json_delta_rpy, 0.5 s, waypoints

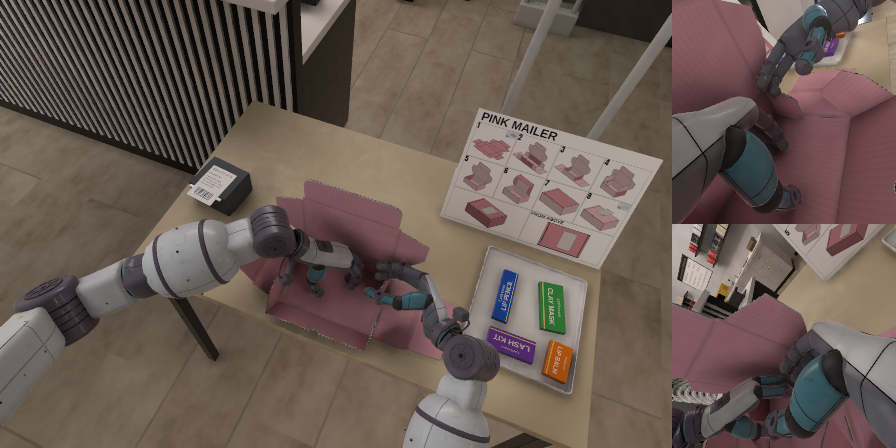R 745 -152 114, -3 99 -15, 93 -3 -36, 59, tips 21 17 153, 30 99 155, 6 93 153. L 736 -54 25, -10 -13 -99, -67 74 -3, 56, tips 21 -20 153, 30 -96 154, 5 -96 154. Base. Camera 290 -219 993, 52 20 -83, 40 -92 3

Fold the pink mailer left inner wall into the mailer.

{"right": {"position": {"x": 2.0, "y": -1.4, "z": -10.9}, "rotation": {"roll": 0.2, "pitch": 0.9, "yaw": 4.0}, "grip": 0.54, "thumb": {"thumb_x": 0.1, "thumb_y": 0.2, "thumb_z": 0.3}, "index": {"index_x": 0.0, "index_y": 0.6, "index_z": 0.0}, "middle": {"middle_x": -3.9, "middle_y": 10.6, "middle_z": 2.1}}, "left": {"position": {"x": 0.6, "y": 0.8, "z": -14.3}, "rotation": {"roll": 0.6, "pitch": 1.7, "yaw": -0.1}, "grip": 0.52, "thumb": {"thumb_x": 0.2, "thumb_y": -0.5, "thumb_z": -0.2}, "index": {"index_x": 0.0, "index_y": -0.1, "index_z": 0.0}, "middle": {"middle_x": -1.4, "middle_y": -11.9, "middle_z": 3.3}}}
